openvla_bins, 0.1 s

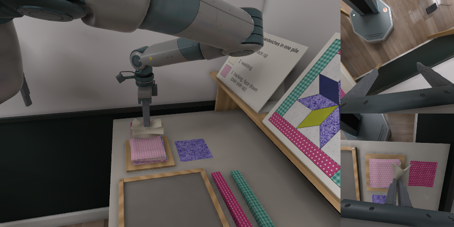R -93 36 894, -1 86 50, -8 -50 86, 7. L -608 -48 863, -1 86 51, -99 -9 13, 128. Base. Camera 598, 1 -86 -51

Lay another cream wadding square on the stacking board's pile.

129 133 124 123 128 128 12 128 128 128 128 128 128 255 128 128 128
